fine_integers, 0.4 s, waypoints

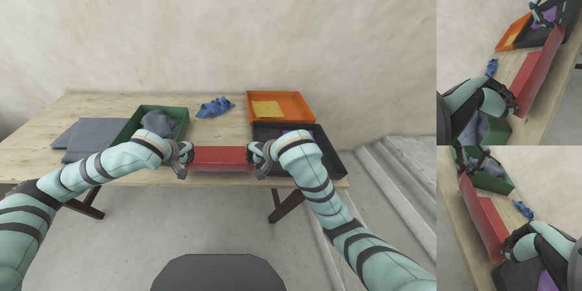R 440 -113 911, 1 1 -100, 93 38 2, 0, tips 13 34 104, 18 45 105, 4 45 105. L 442 101 911, 2 -1 -100, -92 38 -2, 0, tips 13 -33 103, 18 -45 105, 3 -44 104. Base. Head 0 40. Camera 164 0 1327, 64 0 -76, 0 -100 0
44000,-11333,91145,17454,26019,224,0,1314,3426,10359,1815,4539,10513,358,4483,10467,44223,10143,91079,-17416,26010,-223,0,1324,-3303,10325,1791,-4536,10477,336,-4400,10420,0,0,0,-2,6988

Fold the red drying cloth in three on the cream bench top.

41340,-11350,89467,16478,26923,-334,0,1309,3967,10165,1757,4015,10321,361,4417,10441,41395,10091,89410,-16448,26912,322,0,1388,-3817,10143,1744,-4058,10291,340,-4337,10368,-15,3,1,-7,6988
